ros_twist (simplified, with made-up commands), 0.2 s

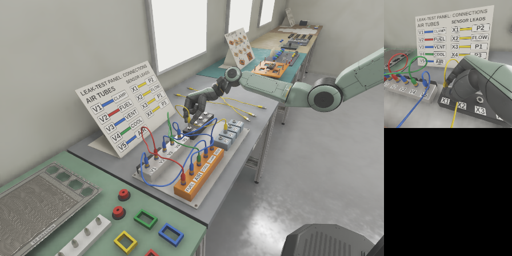R 809 150 939, -2 66 -75, 100 2 -1, 0, tips 19 42 148, 22 68 150, 8 54 76, -13 52 68. Base. Camera 374 808 1410, 45 -70 -55, -85 -53 -2

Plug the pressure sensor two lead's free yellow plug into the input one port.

twist: {linear: {x: -0.002, y: 0.000, z: -0.023}, angular: {x: 0.00, y: 0.00, z: 0.00}}
gripper: {position: 0.000}
thumb: {thumb_x: 0.000, thumb_y: 0.000, thumb_z: 0.000}
index: {index_x: 0.000, index_y: 0.000, index_z: 0.000}
middle: {middle_x: 0.000, middle_y: 0.000, middle_z: 0.000}
ring: {ring_x: 0.000, ring_y: 0.000, ring_z: 0.000}
cmd_vel: {linear: {x: 0.000, y: 0.000}, angular: {z: 0.00}}
